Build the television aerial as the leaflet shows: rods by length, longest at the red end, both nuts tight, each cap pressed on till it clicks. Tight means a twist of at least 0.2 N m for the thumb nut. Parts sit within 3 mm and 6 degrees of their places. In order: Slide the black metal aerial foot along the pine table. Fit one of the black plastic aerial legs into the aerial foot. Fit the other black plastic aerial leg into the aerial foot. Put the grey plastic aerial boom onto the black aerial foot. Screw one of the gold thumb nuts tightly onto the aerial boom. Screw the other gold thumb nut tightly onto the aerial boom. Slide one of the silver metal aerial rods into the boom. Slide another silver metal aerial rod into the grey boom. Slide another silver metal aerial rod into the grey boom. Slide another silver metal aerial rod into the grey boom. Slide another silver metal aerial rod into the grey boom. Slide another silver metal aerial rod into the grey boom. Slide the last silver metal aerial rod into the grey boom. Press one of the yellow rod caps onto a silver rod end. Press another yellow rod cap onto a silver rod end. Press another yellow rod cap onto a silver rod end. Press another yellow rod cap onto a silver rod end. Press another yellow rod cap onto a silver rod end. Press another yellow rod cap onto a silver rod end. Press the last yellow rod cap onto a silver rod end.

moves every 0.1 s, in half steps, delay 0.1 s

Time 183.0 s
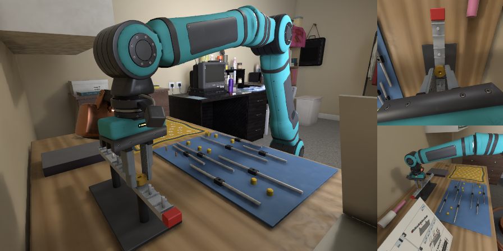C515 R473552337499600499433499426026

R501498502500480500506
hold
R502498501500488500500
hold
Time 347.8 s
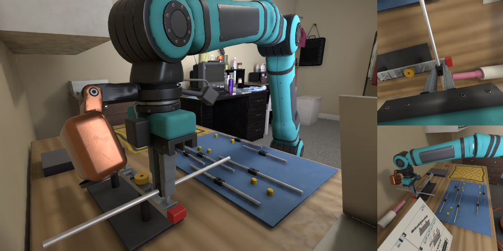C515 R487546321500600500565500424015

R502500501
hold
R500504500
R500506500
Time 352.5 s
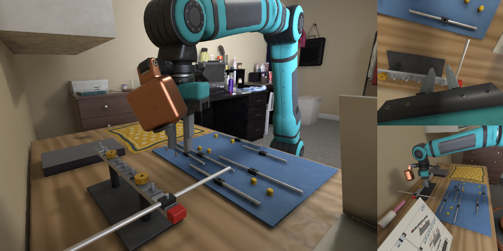C515 R493539348500600500591500458026

R515506587500448500500
R518506588500448500500
R520506588500448500500
R520506588500450500500
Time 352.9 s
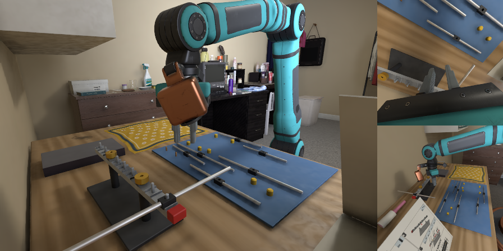C515 R495540361500600500599500484026

R520506588500450500500
R520506588502450499500
R520506590502448501500
R519506592501448502500
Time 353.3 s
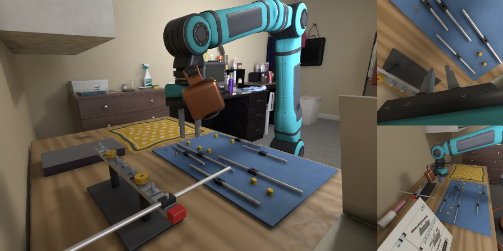C515 R498542374500600499599500511026

R522506596500448500500
R525508601500448500500
R527514607500448500500
R526524611502450499500
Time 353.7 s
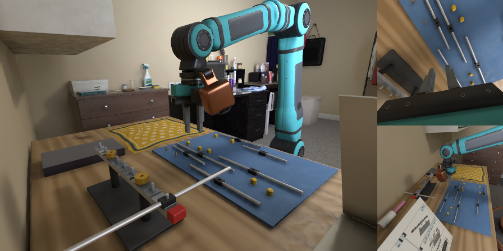C515 R501543388500600499593501537026

R525550607502460499500
R524574597502470499500
R521594577500482500500
R516596558
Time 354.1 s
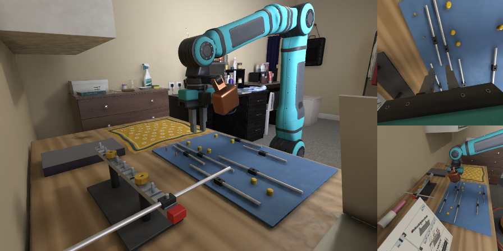C515 R505549404500600499582500557026

R510580539
R505558526
R504532515
hold
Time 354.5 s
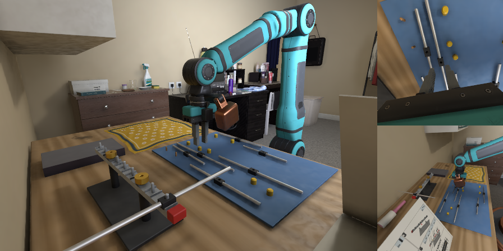C515 R507562411500600499579501561026

hold
hold
hold
R500506500
R500514500
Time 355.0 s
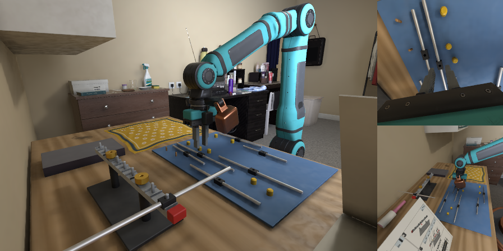C515 R507564412500600499580501561026

R500530500
R502542499502500501500
R502542499
R502534499
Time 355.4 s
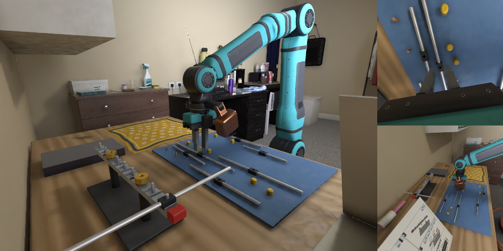C515 R507568412500600499580500561026

R502520499
hold
hold
hold
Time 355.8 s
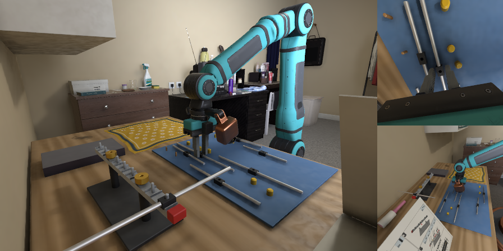C515 R507573412499600500580500561026

hold
R502498501500500500474
hold
hold
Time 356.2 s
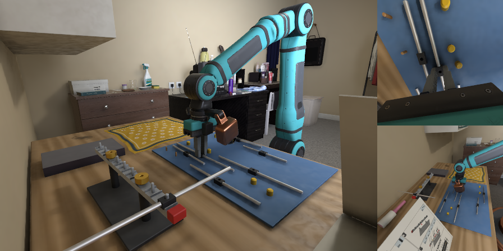C515 R507573412499600500580500561015

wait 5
R500486500
R500472500
R500444500
R502418501
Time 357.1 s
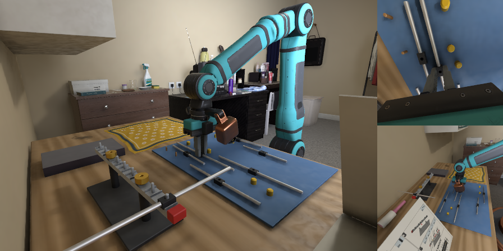C515 R507572412500600500580500561015

R502392499500504500500
R501374496500512500500
R499374488500524500500
R496382478500536500500
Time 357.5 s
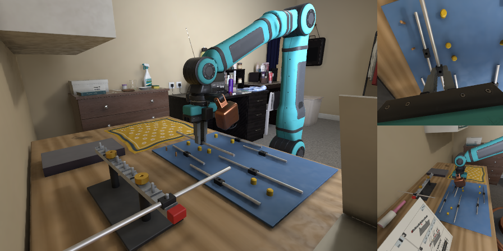C515 R507558412499600500580500559015

R490402461500546500500
R483426446500550500500
R478452433500552500500
R478470425500552500500
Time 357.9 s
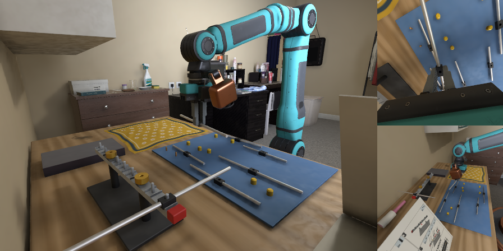C515 R505543407500600500591500542015

R477484423498552501500
R479490423498552501500
R480492425498552501500
R478494425500552500500
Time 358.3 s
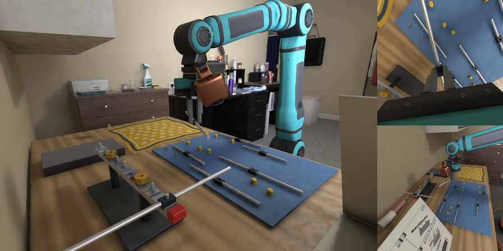C515 R501539396500600501599500516015

R478496425500552500500
R478498425500550500500
R478498425498550501500
R478496425498552501500
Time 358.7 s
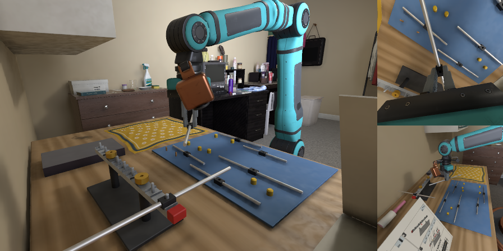C515 R498539385500600501599500489015

R479496423498552501500
R479496421501552502500
R478496419500552500500
R475494416500552500500
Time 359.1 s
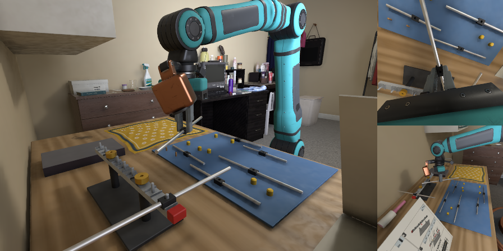C515 R494539373500600500593500463015

R474494412500552500500
R471494408500552500500
R468494399501548502500
R465494387499544502500
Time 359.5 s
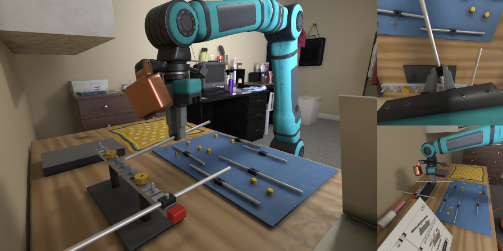C515 R490538360501600501579500439015

R465496377499530502500
R465500373498518501500
R469516384
R474532405
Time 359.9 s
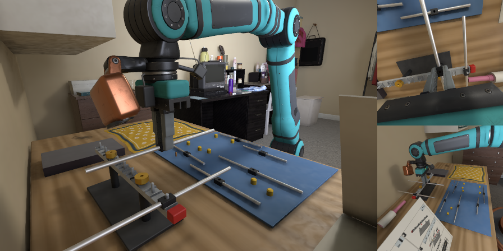C515 R484538343500600501566501425015

R481540439
R491538467
R496526486
hold
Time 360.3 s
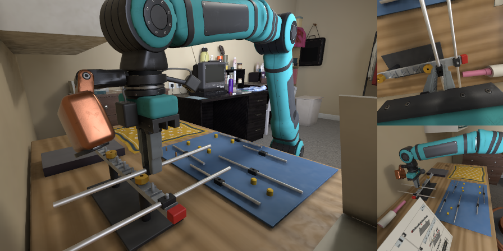C515 R481543331500600501565500424015

hold
hold
hold
hold
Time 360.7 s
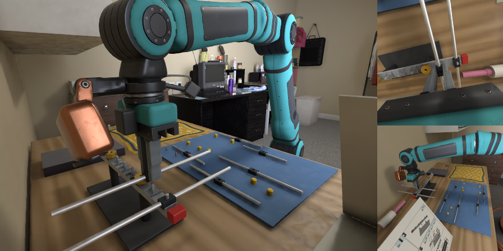C515 R480545330500600500565500424015

hold
R500500500
R500502500
R500504500
R501504502
R501504502
R501504502
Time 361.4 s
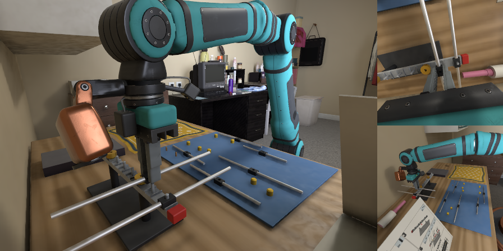C515 R480546330500600500565500424015

R501506502
R502506501
R502508501
R502506501
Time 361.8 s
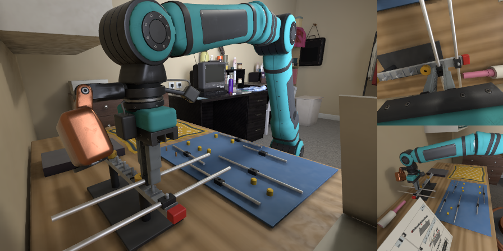C515 R480547330500600500565500424015

R501508502
R501510502
R501498502
hold
hold
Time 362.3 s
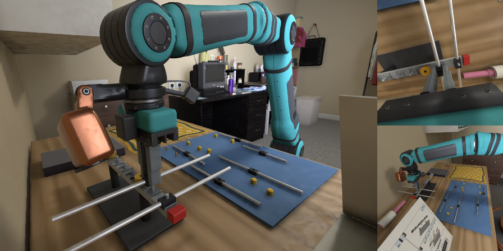C515 R480547330500600500565500424015

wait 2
R502498501
hold
R504498499
R504496499
hold
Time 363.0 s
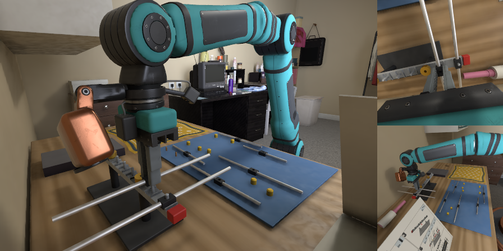C515 R480547330500600500565500424015

R504496499
R502498499
R502502499
R502506499
R502506499
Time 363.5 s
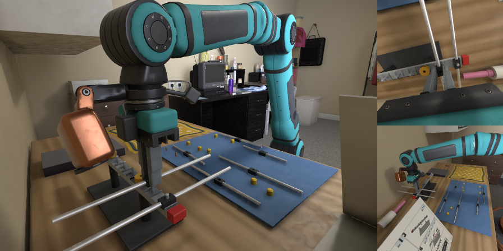C515 R481547330500600500565500424015

R500508500
R500508500
R500508500
R500508500
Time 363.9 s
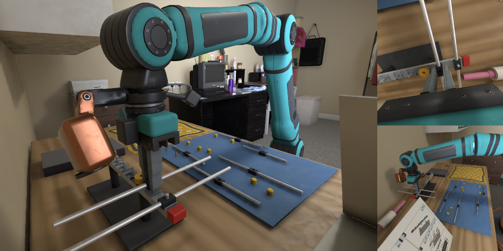C515 R481549330500600500565500424015

R500508500
R500508500
R500508500
R500506500
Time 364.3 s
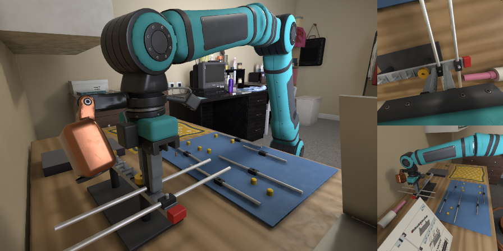C515 R481550330500600500565500424015

R500506500
R500508500
R500508500
R500510500
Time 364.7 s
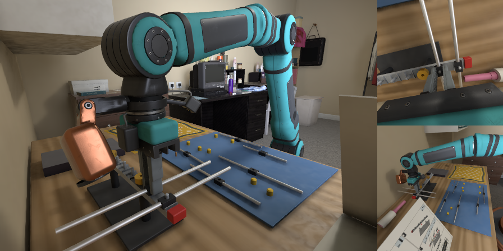C515 R481551330500600501566500424015

hold
hold
hold
R500498500
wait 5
R502496501
hold
hold
hold
R501498502500500500514
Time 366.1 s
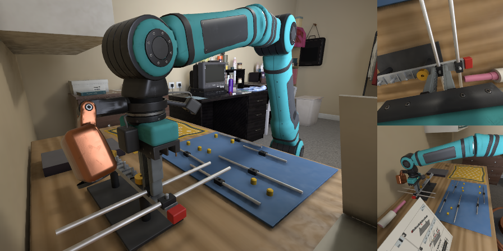C515 R481552330500600500566500424015

R500498500500500500511
hold
hold
hold
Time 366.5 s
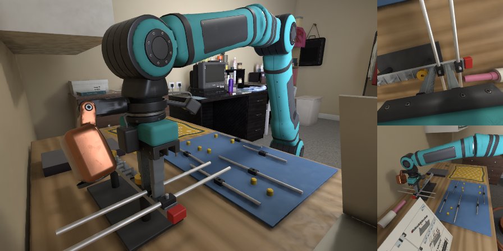C515 R481552330500600500566500424026

R502498501
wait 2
R502488501
R502474501
R505448503
R510426506500498500500
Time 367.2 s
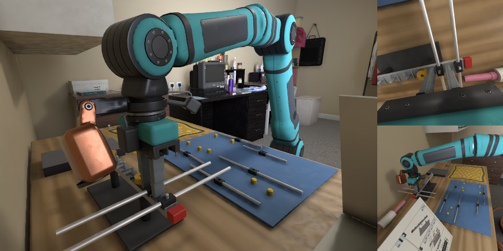C515 R481551330500600500566500424026

R529420523500484500500
R548428541500470500500
R565454557500458500500
R571478562500452500500
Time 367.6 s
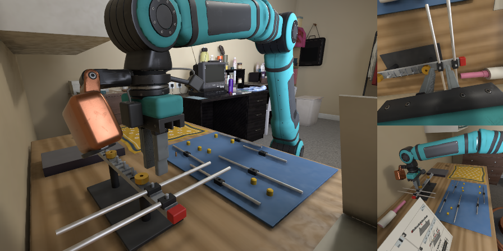C515 R484541332500600500570500428026

R571496562500450500500
R570504558500450500500
R567506556500450500500
R564506553500450500500
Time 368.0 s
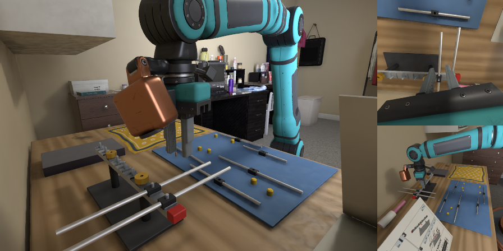C515 R494539341500600500585500448026

R562504554500450500500
R562504552500450500500
R561504550500450500500
R561504550500450500500
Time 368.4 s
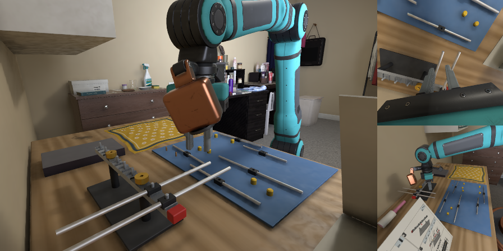C515 R503540348499600500596501472026

R559506548500450500500
R559506548500450500500
R561506550500450500500
R562508552502450499500
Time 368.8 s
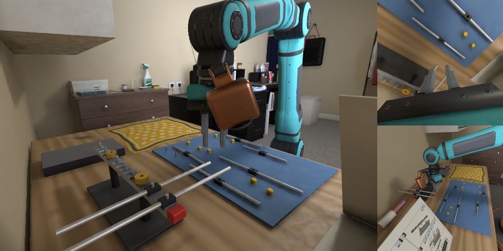C515 R512541355499600500600501497026

R562506552502450499500
R562506552501450498500
R562506554499448498500
R565508557499448498500
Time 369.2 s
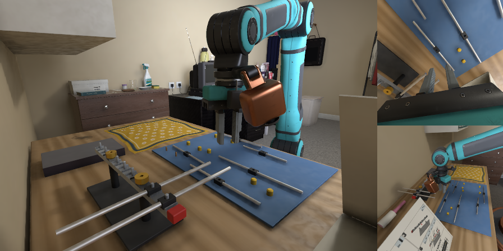C515 R521543363499600500597501524026

R570516560500450500500
R573526561500452500500
R570552560500458500500
R565574555500464500500
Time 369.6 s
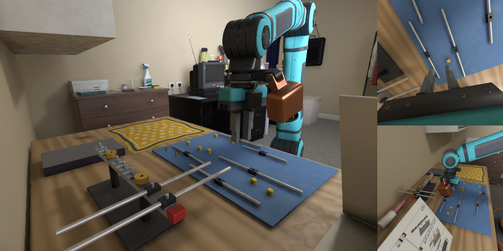C515 R531545371499600500588501548026

R553590544
R544592534
R531578523
R521558517500498500500
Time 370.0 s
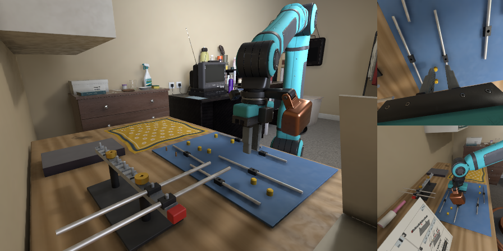C515 R540557378499600500579501561026

R513534511
hold
hold
hold
